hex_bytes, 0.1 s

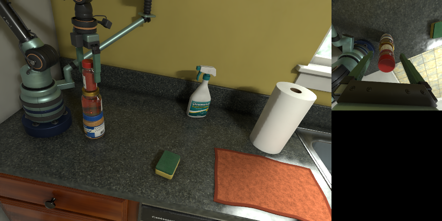R -217 312 610, -1 100 0, 76 0 -65, 80. Camera 583, 8 57 82, 99 -13 0

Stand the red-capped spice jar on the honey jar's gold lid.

8017F7767800800800004
